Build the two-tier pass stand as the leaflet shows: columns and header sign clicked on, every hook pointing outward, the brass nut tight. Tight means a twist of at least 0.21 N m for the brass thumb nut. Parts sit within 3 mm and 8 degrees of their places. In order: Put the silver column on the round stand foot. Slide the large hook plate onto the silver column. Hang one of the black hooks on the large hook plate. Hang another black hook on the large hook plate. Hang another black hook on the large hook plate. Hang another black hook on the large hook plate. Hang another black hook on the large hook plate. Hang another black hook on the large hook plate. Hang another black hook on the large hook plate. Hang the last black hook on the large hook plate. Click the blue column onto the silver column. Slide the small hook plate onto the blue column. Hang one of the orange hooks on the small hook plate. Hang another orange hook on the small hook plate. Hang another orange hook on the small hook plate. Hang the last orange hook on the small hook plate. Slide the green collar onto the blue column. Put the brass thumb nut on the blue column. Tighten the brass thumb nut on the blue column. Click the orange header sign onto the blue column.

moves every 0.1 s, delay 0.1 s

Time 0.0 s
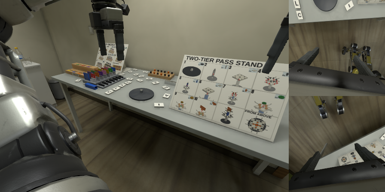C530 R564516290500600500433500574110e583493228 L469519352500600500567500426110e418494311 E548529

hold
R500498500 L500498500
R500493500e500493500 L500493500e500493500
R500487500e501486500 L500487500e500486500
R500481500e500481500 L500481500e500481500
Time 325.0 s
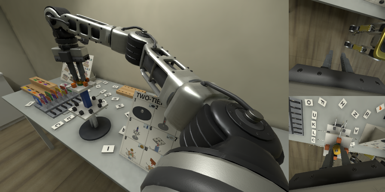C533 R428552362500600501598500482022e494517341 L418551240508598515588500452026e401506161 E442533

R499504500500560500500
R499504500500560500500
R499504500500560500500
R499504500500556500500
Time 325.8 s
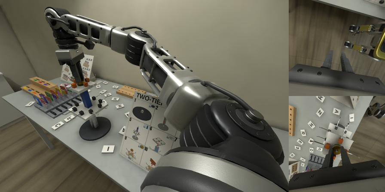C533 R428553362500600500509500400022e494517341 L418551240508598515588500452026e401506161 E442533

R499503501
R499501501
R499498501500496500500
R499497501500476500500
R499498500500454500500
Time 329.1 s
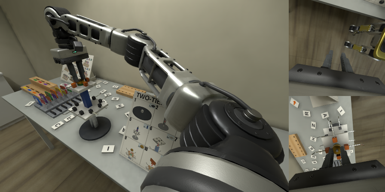C533 R428552362500600500454500411022e494518341 L418551240508598515588500452026e401506161 E442533

R500504501500525500500
R500504500500547500500
R500504500499558500500
R500504501499560500500
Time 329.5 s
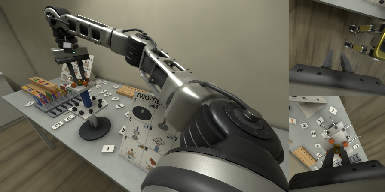C533 R428552362499600500420500440022e494518341 L418551240508598515588500452026e401506161 E442533

R500504501500560499500
R499504500500560499500
R499504500500560500500
R499504501500560500500
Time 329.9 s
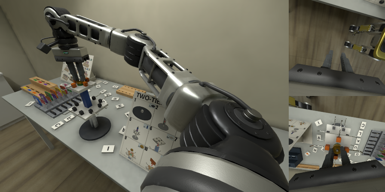C533 R428552362500600500403500524022e494518341 L418551240508598515588500452026e401506161 E442533

R499504501500560500500
R499504500500560500500
R499504501500560500500
R499504501500560500500e503498500
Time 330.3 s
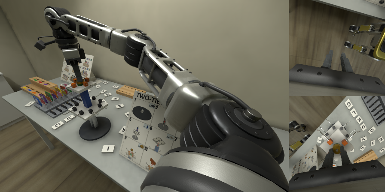C533 R428552362500600500456500590022e494518341 L418551240508598515588500452026e401506161 E442533

R500504501500560500500
R500504501500560500500
R500504501500560500500
R500504501500560500500
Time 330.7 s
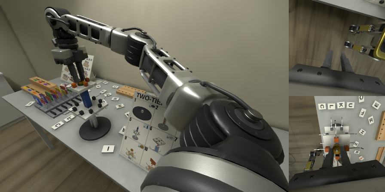C533 R428552362500600500542500591022e494517341 L418551240508598515588500452026e401506161 E442533

R500504501500559500500
R500504501500559499500
R500504500500560499500
R500504500500560500500
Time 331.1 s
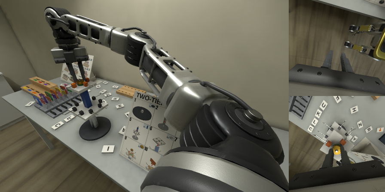C533 R428552362500600500597500526022e494517341 L418551240508598515588500452026e401506161 E442533

R500504500500560500500
R499504500500560500500
R499504500500560500500
R499504500500559500500
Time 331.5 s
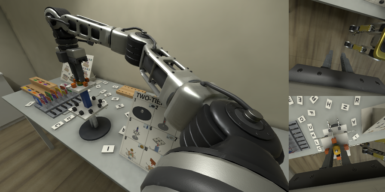C533 R428552362500600500581500442022e494517341 L418551240508598515588500452026e401506161 E442533

R499504500500559500500
R498504500500556500500e501496499
R499504501500536500500e501497500
hold
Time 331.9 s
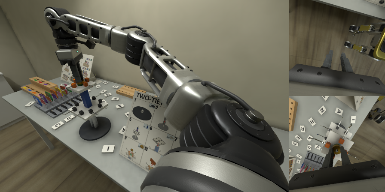C533 R428553362500600500513500401022e494516341 L418551240508598515588500452026e401506161 E442533

R499504501500502500500
hold
R499503501
R499501501
R499498501500496500500
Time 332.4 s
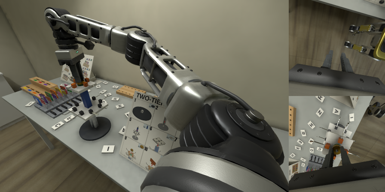C533 R428553362500600500508500400022e494516341 L418551240508598515588500452026e401506161 E442533

R500497501500477500500
R500497500500456500500
R500499500500447500500
R500500500500445500500
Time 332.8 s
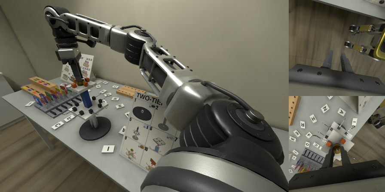C533 R428552362500600500541500409022e494516341 L418551240508598515588500452026e401506161 E442533

R500500500500444500500
R500500500500444500500
R500500500500445500500
R500501500500445500500
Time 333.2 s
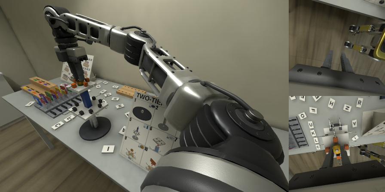C533 R428552362500600500595500468022e494517341 L418551240508598515588500452026e401506161 E442533

R500501500500444500500
R500500500500444500500
R500500500500445500500
R500500500500445500500
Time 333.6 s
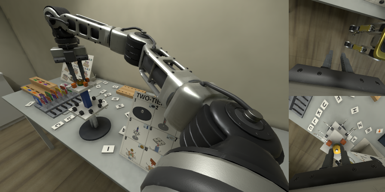C533 R428552362500600500587500549022e494517341 L418551240508598515588500452026e401506161 E442533

R500500500500445500500
R500500500500448500500
R500504500500467500500
R500507500
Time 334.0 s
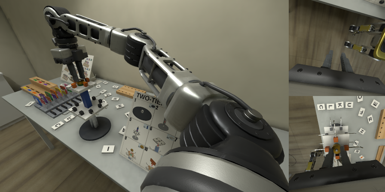C533 R428552362500600500526500597022e494518341 L418551240508598515588500452026e401506161 E442533

hold
R500505500500504500500
R500505501500523500500
R500505501500544500500
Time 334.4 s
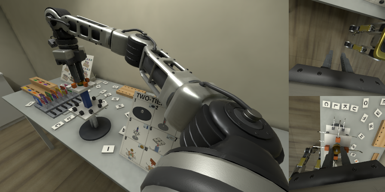C533 R428553362499600500517500599022e494518341 L418551240508598515588500452026e401506161 E442533

R499505500500555499500
R498505500500557500500
R498505500500556500500e500499500
R500505501500556500500e501498500
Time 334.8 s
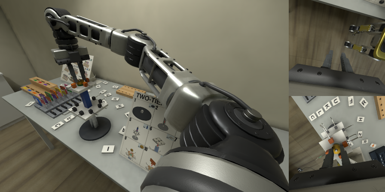C533 R428553362500600500578500563022e494518341 L418551240508598515588500452026e401506161 E442533

R499506500500556500500e501499500
R499506500500557500500
R498506499499557500500
R498506499499556500500
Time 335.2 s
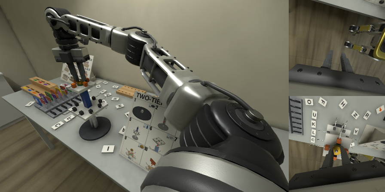C533 R428553362500600501599500485022e494517341 L418551240508598515588500452026e401506161 E442533

R498506499500556500500
R499506500500557500500
R499506501500557500500
R498506501500552500500
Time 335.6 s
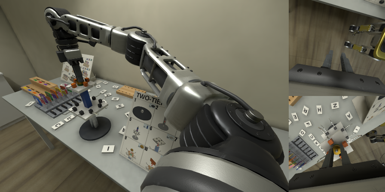C533 R428553362500600500555500417022e494517341 L418551240508598515588500452026e401506161 E442533

R498506500500533500500
R499506501500513500500
hold
hold
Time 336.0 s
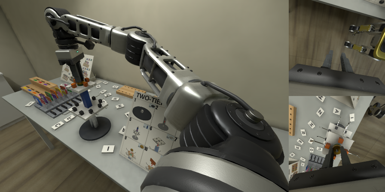C533 R428553362500600500509500400022e494517341 L418551240508598515588500452026e401506161 E442533

R499501500500501500515
R499498500500499500500
R499497500500493500500
R500497500500486500500
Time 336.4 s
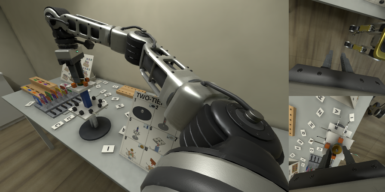C533 R428552361500600500509500400037e494516341 L418551240508598515588500452026e401506161 E442533

R500498500500483500500
R500500500500483500500
R500503500500489500500
R500505500
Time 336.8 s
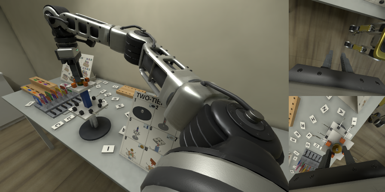C533 R428552361500600500532500405037e494516340 L418551240508598515588500452026e401506161 E442533

R500506500
R500506500
R500504500
hold
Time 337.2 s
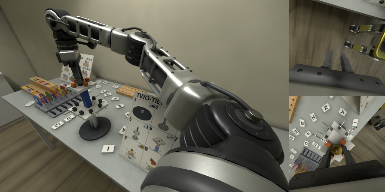C533 R428554361500600500535500406037e494517341 L418551240508598515588500452026e401506161 E442533

hold
R500500500500500500463
hold
hold
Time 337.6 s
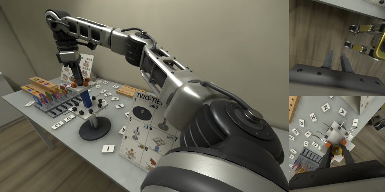C533 R428554361500600500535500406030e494517341 L418551240508598515588500452026e401506161 E442533

hold
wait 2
R500500500500504500500
R500500500500509500500
R500500500500512500500
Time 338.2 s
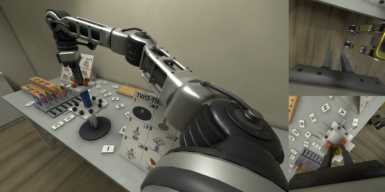C533 R428554361500600500532500405030e494517341 L418551240508598515588500452026e401506161 E442533

R500500500500512500500
R500500500500512500500
R500500500500511500500
R500500500500508500500
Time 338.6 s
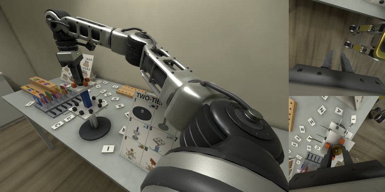C533 R428554361500600500517500401031e494517341 L418551240508598515588500452026e401506161 E442533

hold
hold
R500500500500502500515
R500500500500502500506
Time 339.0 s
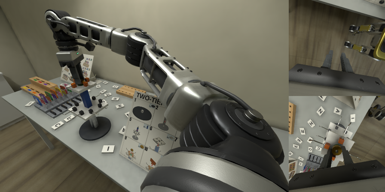C533 R428554361500600500513500401032e495517341 L418551240508598515588500452026e401506161 E442533

hold
R500500499500500500500
R500500500
hold
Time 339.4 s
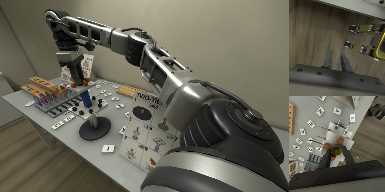C533 R428554361500600500512500401037e495517341 L418551240508598515588500452026e401506161 E442533

hold
hold
R500495500
R501490500
R506486501500500502500
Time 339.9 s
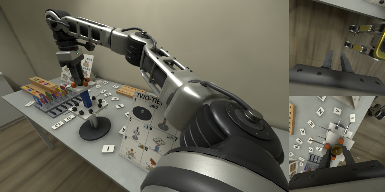C533 R428553362500600500512500401037e494517341 L418551240508598515588500452026e401506161 E442533

R513485504500500503500
R524489509501500505500
R534496512502500507500
R542502515502500509500
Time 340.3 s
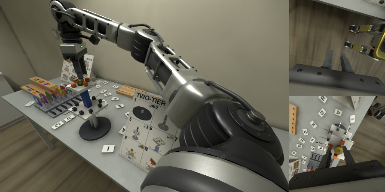C533 R434548363496600501512501401037e502516344 L418551240509598515588500452026e401506161 E442533

R545505515502500510500
R543506514502500510500
R539505513501500509500
R529503510500500506500
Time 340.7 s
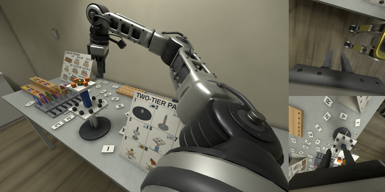C533 R452549370481598505511507401037e527522349 L418551240509598515588500452026e401506161 E442533

R519502506500500503500
R508501503
hold
R500500500500500500500
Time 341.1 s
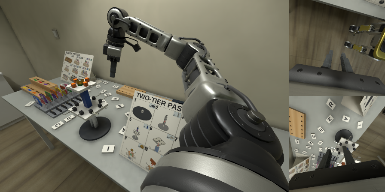C533 R461550373475597505511508401037e538525348 L418551240509598515588500452026e401506161 E442533

hold
hold
hold
B491500504
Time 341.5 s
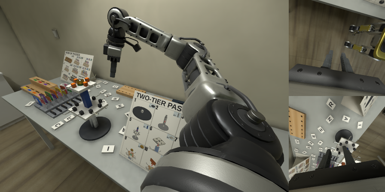C533 R461550373475597505511508401037e538525348 L418551240508598515588500452026e401506161 E442533

B476500511
B460499517
B450499521
B449499522
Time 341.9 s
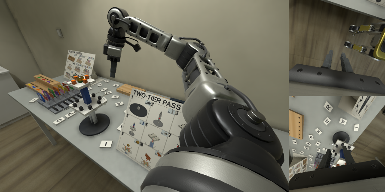C533 R461550373475597505511508401037e536525350 L418551240509598515588500452026e399506164 E442533

B455499519
R499501501 B468500514
B485500506
B498500493
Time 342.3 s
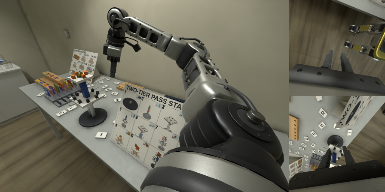C533 R461550373475597505511508401037e537525349 L418551240508598515588500452026e400506162 E442533

B502500478
R501501501 B502500467
B500500469
B500500482
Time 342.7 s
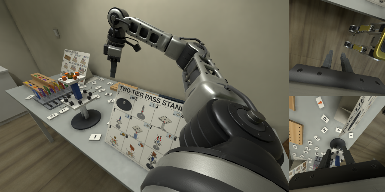C533 R461550373475597505511508401037e536525349 L418551240508598515588500452026e402506160 E442533

R498500499
hold
hold
hold
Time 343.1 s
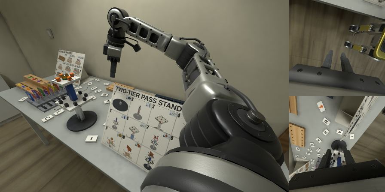C533 R461550373475597505511508401037e538525348 L418551240508598515588500452026e401506161 E442533

hold
hold
R506500506501494500494
R514500513502486500500
R525500523503475500500
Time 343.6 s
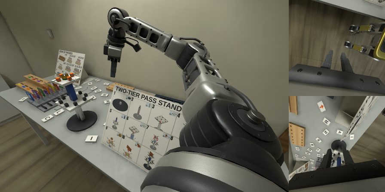C533 R462550374475597505514509401031e538525348 L418551240508598515588500452026e401506161 E442533

R534501529505466500500
R542506532506463501500
R545510531507462501500
R546516528508462502500
